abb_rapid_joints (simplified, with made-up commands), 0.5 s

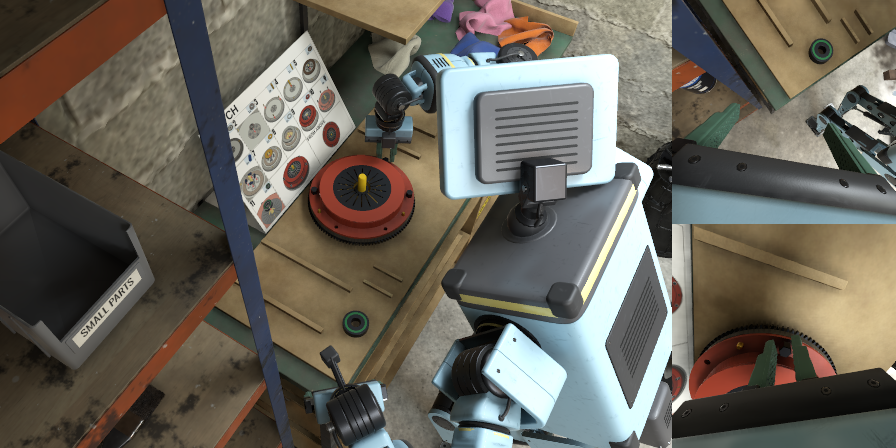R joints 134 40 -93 98 -82 93 -63, 540 -198 72, 0 0 -100, -86 -51 0, 21. L joints 149 115 -79 138 119 -93 -16, 289 398 154, 33 -35 -88, -72 -70 0, 110. Torso joints 302. Base. Camera 89 724 1237, 31 -48 -82, -84 -55 0
T_ROB_R: MoveAbsJ [133.7,39.9,-92.7,97.6,-81.8,92.5,-62.9], v10, fine, tool0;
T_ROB_R: g_MoveTo 20.6;
T_ROB_L: MoveAbsJ [149.2,114.8,-78.7,138.2,118.8,-93.0,-15.5], v10, fine, tool0;
T_ROB_L: g_MoveTo 110.0;
Set_torso [301.7];
Set_base [0.0,0.0,0.0];

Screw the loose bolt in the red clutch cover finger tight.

T_ROB_R: MoveAbsJ [133.7,39.9,-92.7,97.7,-81.8,92.5,-62.9], v10, fine, tool0;
T_ROB_R: g_MoveTo 0.0;
